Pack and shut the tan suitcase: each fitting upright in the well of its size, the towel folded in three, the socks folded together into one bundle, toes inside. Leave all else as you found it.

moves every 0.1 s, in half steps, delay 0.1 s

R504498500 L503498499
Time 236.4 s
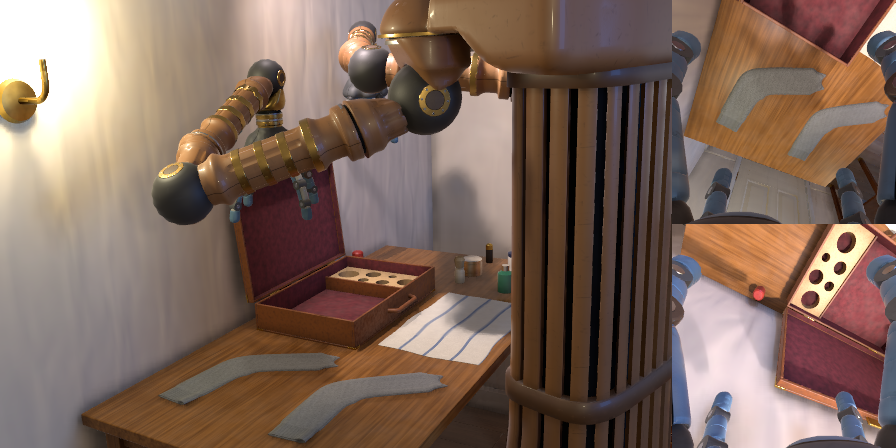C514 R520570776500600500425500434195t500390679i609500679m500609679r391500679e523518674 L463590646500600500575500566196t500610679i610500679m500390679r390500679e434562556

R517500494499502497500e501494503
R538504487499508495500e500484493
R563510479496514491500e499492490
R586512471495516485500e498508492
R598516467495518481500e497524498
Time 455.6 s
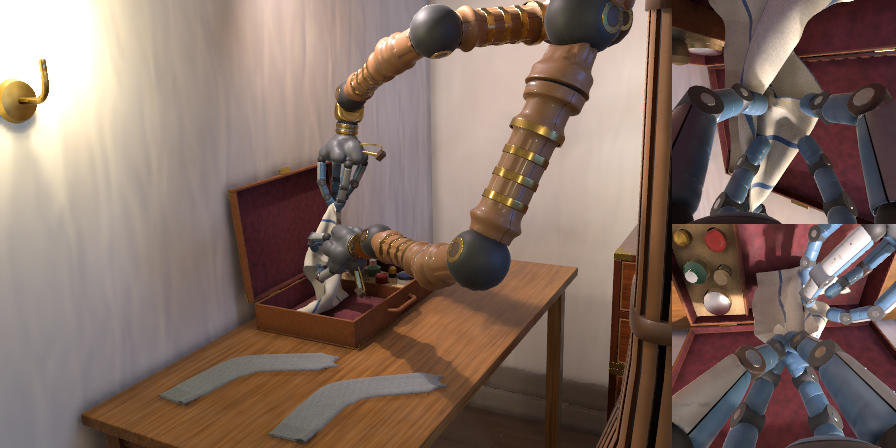C514 R497606720483598498404483476000t500494682i511500683m499513680r490503681e555499635 L488638703455535583449566445052t500535679i535500679m500464678r465500679e560596550

hold
hold
hold
hold
hold
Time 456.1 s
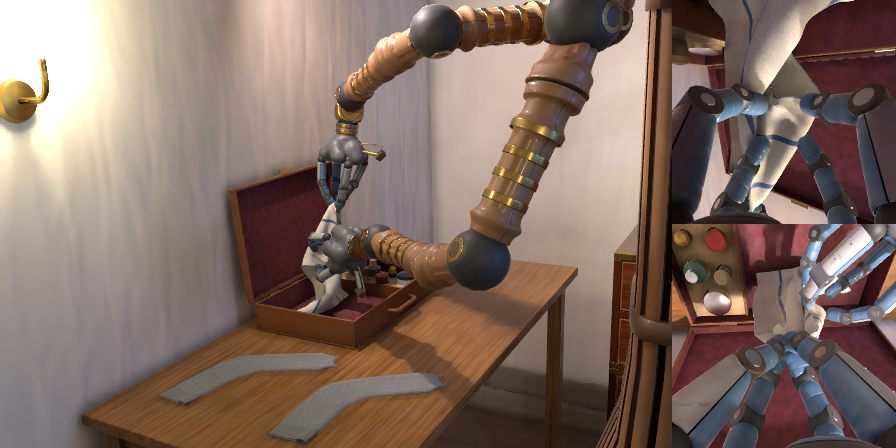C514 R497606721483598498404483476000t500494682i511500683m499513680r490503681e555499635 L488638703455535583449566445052t500535679i535500679m500464678r465500679e560596550

hold
hold
hold
hold
hold
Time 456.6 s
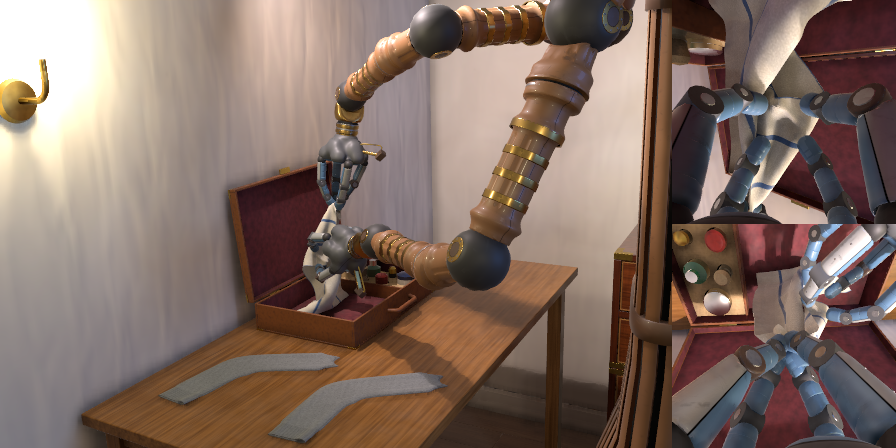C514 R497606720483598498404483476000t500494682i511500683m499513680r490503681e555499635 L488638703455535583449566445052t500535679i535500679m500464678r465500679e560596550

hold
hold
hold
hold
hold
hold
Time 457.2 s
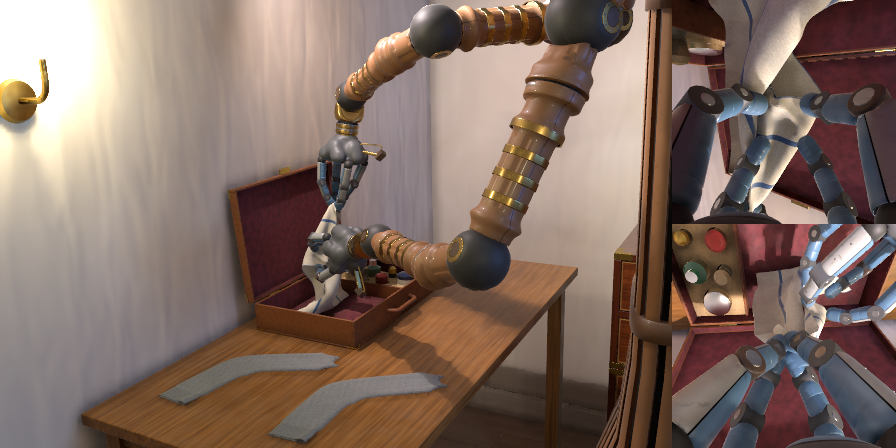C514 R497606720483598498404483476000t500494682i511500683m499513680r490503681e555499635 L488638703455535583449566445052t500535679i535500679m500464678r465500679e560596550

hold
L504498493500502500500
L507498483500504500500
L510498471500506500500
R503498499500502500500 L511498465500508500500
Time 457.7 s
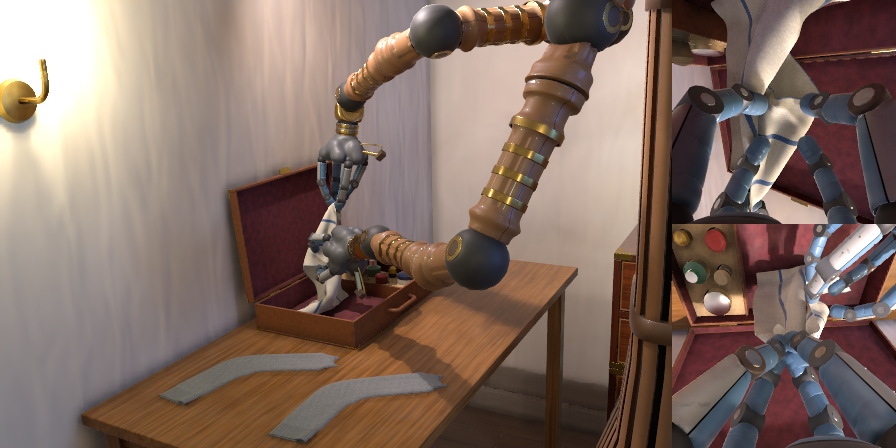C514 R497606721483598498404483476000t500494682i511500683m499513680r490503681e555499635 L489638700457535583448566446052t500535679i535500679m500464678r465500679e559595547

R504498500500508500500 L509498461500508500500
R506498501497514501500 L505500464500510500500
R506498501496524500500 L500500472500516500500
R506498501494532499500 L492500482500522500500
R507500500493534500500 L486498487498526499500
